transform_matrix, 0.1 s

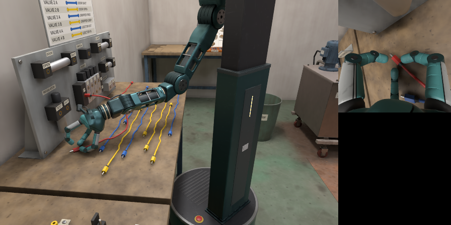R 105 681 818, 10 66 -75, -10 -74 -66, 32, tips 0 -25 137, 21 12 136, -21 12 136. Base. Camera -690 864 1290, 71 -56 -42, -62 -78 -2
matrix: 0.990 -0.104 0.099 0.105 -0.143 -0.740 0.657 0.681 0.005 -0.665 -0.747 0.818; gripper: 0.032; thumb: 0.000 -0.025 0.137; index: 0.021 0.012 0.136; middle: -0.021 0.012 0.136
base: 0.000 0.000 0.000

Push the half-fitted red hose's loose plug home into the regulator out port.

matrix: 0.992 -0.091 0.088 0.106 -0.126 -0.742 0.659 0.683 0.005 -0.664 -0.747 0.809; index: 0.021 0.012 0.137; middle: -0.021 0.012 0.137
